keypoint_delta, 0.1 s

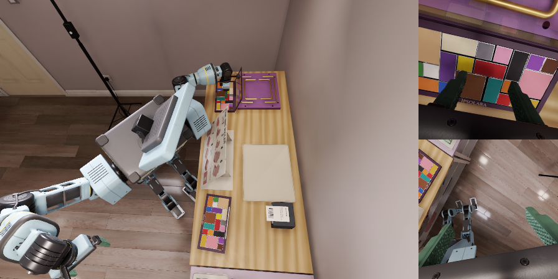R -438 780 42, 0 100 0, -73 0 -69, 110. L 30 1246 1127, 0 100 0, -5 0 -100, 64. Base. Camera 1310, -6 86 51, 100 7 0

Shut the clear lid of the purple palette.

R500500500 L486463507500500500500500500 B500500500
